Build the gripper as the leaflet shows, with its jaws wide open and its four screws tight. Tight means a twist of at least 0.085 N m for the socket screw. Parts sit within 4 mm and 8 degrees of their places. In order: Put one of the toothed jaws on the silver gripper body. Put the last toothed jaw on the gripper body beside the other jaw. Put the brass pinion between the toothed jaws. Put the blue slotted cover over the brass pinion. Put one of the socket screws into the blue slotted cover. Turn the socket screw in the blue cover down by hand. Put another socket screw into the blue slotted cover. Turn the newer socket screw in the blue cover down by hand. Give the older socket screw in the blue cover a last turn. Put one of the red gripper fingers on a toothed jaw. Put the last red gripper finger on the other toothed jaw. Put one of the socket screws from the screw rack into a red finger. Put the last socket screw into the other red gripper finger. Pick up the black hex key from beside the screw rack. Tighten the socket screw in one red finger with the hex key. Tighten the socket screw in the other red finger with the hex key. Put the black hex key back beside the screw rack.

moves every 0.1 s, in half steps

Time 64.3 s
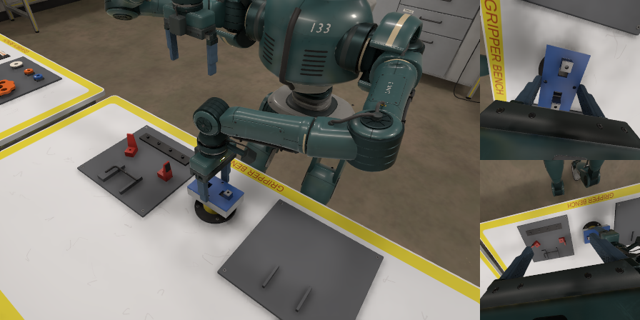C543 R476589428503600503581499441110e426566474 L489646381500600498441498420069e559582353

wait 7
L500500498
hold
hold
hold
hold
hold
L498500502
hold
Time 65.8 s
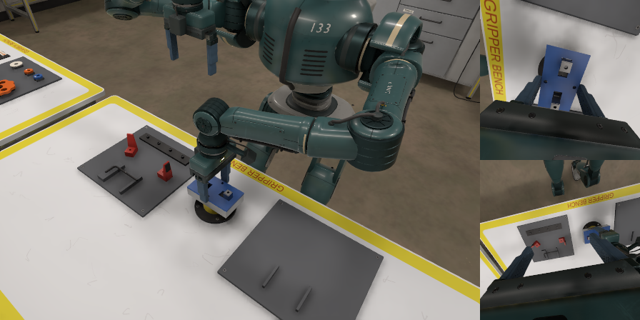C543 R476589428503600503581499441110e426566474 L489646381500600498440498420069e559582353

hold
hold
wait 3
L500500500500500500516
hold
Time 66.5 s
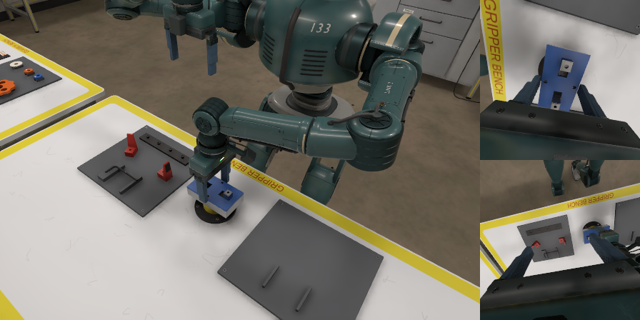C543 R476589428503600503581499441110e426566474 L488646381500600498440498420077e559582353

hold
hold
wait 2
R498508498500500500460 L502492500
R496516499500500500460e498498512 L502482500
